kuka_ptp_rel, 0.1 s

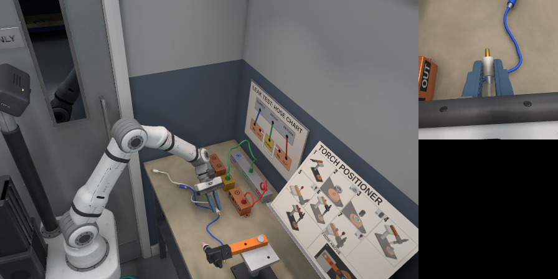R joints -18 31 105 127 -64 129, 589 2 911, 14 -71 -69, -98 -20 0, 15. Torso joints 407. Camera 261 -825 1975, 25 74 -62, 95 -30 4

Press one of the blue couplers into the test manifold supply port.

PTP_REL {A1 -0.05, A2 -0.49, A3 0.74, A4 1.70, A5 -2.17, A6 2.40}
GRIP(0.0)
